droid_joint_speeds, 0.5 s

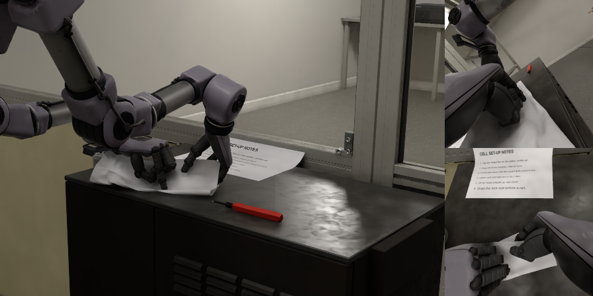R joints 30 -11 70 12 -88 35, 567 -72 40, -39 60 -69, 80 -15 -58, 12, tips 20 39 125, 21 52 123, 5 80 125, -14 78 122, -34 78 110. L joints 20 -11 72 58 -78 -83, 513 -42 13, 10 -54 -84, -15 82 -55, 0, tips 21 -44 80, 20 -47 125, 5 -43 74, -11 -40 66, -27 -38 60. Torso joints 574. Base. Camera -658 -1145 515, 76 60 -25, 63 -78 1

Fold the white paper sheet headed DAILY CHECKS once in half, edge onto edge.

[0.01, 0.01, 0.01, 0.01, -0.02, 0.00, 0.72, -0.016, -0.047, 0.003, 0.004, 0.051, 0.012, 0.000, -0.025, 0.000, 0.003, -0.030, 0.000, 0.005, -0.025, -0.002, 0.01, 0.00, -0.01, 0.00, 0.00, -0.01, 1.00, 0.000, 0.000, 0.000, 0.000, 0.000, 0.000, 0.000, 0.000, 0.000, 0.000, 0.000, 0.000, 0.000, 0.000, 0.000, 0.000, 0.000, 0.000, 0.000]
